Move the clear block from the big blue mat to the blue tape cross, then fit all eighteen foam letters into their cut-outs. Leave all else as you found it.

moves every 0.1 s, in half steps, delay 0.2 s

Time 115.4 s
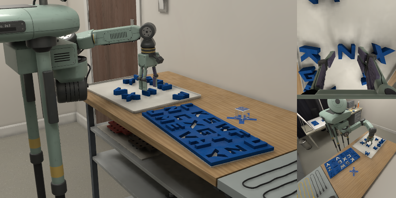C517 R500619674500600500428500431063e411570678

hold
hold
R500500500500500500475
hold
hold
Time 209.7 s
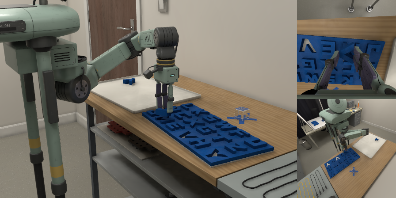C517 R515610576500600500452500588039e484568658

R526500448498572498500e534488456
R524500448500572498500e537496455
R524502448500574500500
R526502448498572500500
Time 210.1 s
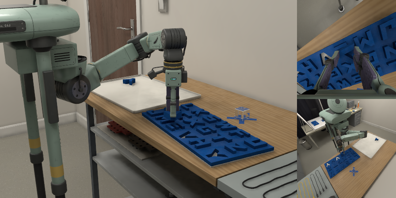C517 R521610564500600500510500600039e493568648

R525504450498570500500e531502454
R524508448500572498500e522486456
R523512452500570498500e525498454
R519516461500560500500
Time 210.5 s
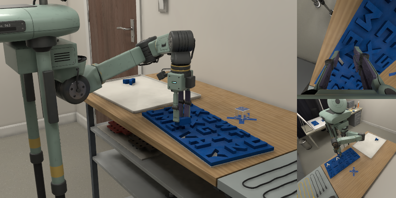C517 R525611554499600499555501584039e502570637

R514518472498546500500
R507520485498526498500
R501520496500512498500
R500512500500504500500
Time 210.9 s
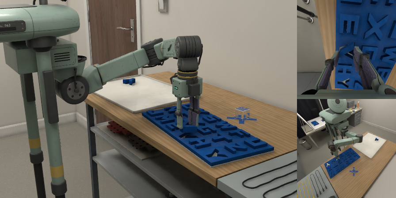C517 R530614544499600500589501546039e507572629

R500504500
hold
hold
hold
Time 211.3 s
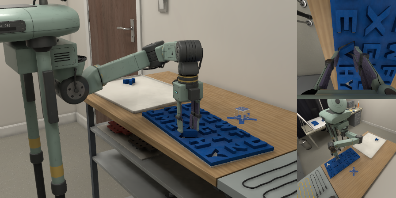C517 R531617543500600500591500541039e507574629

R498504500
R498506500
hold
R500502500500498500511
hold
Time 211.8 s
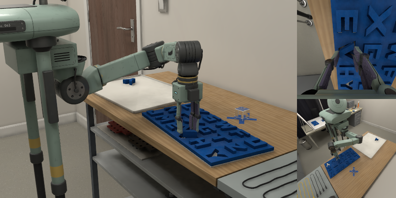C517 R530617543500600500591500542039e507574629

hold
hold
hold
hold
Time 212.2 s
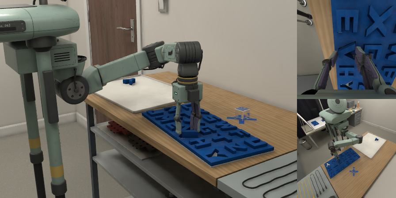C517 R530618543500600500591500542049e507574629

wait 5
R500502498
R502502498
R504502501
R501502504
R499502506
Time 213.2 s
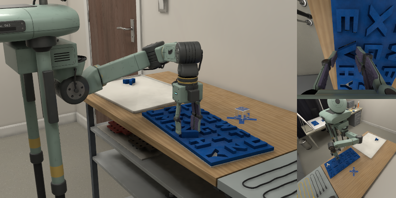C517 R530618543500600500591500542050e508574629

R495500503
R497500497
R499502496
R501502496
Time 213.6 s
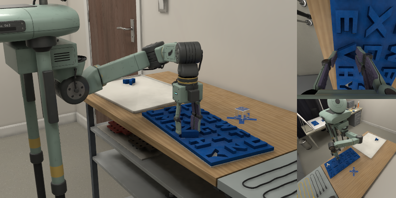C517 R530618544500600500591501542050e507574630

R502504498
R502508500
R500510502
R500512502
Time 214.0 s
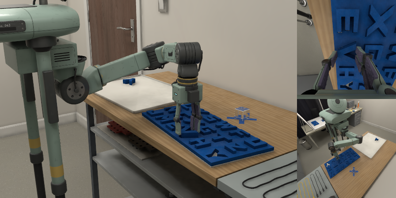C517 R530618543500600500591500542050e508574629

R500510500500500500509
hold
hold
hold
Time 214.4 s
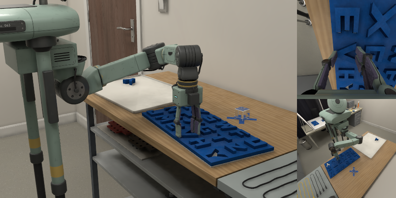C517 R530621543500600500591500542050e508576629

hold
hold
R500486502
R500474502
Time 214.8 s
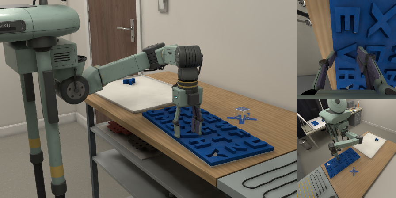C517 R530621543500600500591501542059e508576629

R499468506500492498500
R495466513500484500504
R485464538500470500500
R475464564500458500500
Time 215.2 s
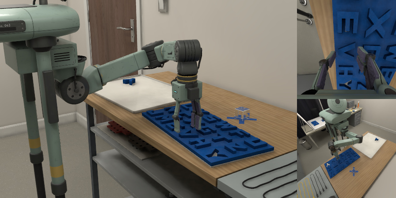C517 R530616544500600500589500546059e507573629

R463474592500448500500
R457486609500440500500
R454496617500436502500
R453498619500434502500
